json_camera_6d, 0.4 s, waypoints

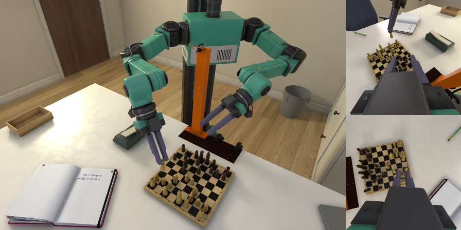R -33 133 664, 30 93 22, -80 37 -48, 12. L 117 43 758, -78 63 4, -41 -55 73, 40. Camera 654, 0 -79 -61
{"right": {"position": [-0.033, 0.133, 0.664], "rotation": [0.523, 0.031, -0.852, -0.797, 0.371, -0.476], "gripper": 0.012}, "left": {"position": [0.117, 0.043, 0.758], "rotation": [-0.482, -0.547, -0.685, -0.407, -0.552, 0.728], "gripper": 0.040}}

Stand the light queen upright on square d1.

{"right": {"position": [-0.005, 0.196, 0.650], "rotation": [0.474, 0.039, -0.880, -0.838, 0.326, -0.437], "gripper": 0.000}, "left": {"position": [0.117, 0.043, 0.758], "rotation": [-0.474, -0.545, -0.692, -0.418, -0.553, 0.721], "gripper": 0.040}}
